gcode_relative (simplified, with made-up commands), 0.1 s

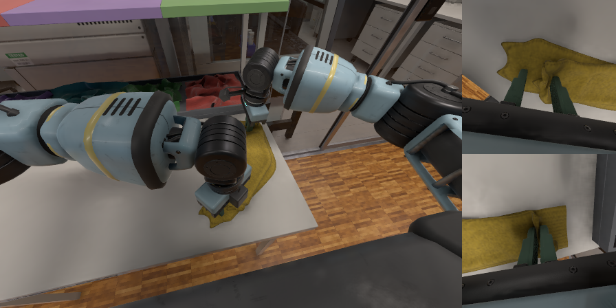R 619 -160 821, 17 1 -99, 98 3 17, 6. L 370 -35 817, 1 -1 -100, 62 -79 1, 36. Base. Head -12 52. Camera 217 -15 1204, 61 -12 -78, -20 -98 0

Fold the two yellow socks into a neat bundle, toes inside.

T1 G91 G1 X0.0 Y0.1 Z0.5 A0.0 B1.7 C0.0 S7.3
T2 G91 G1 X0.0 Y0.0 Z0.0 A0.0 B0.0 C0.0 S35.9
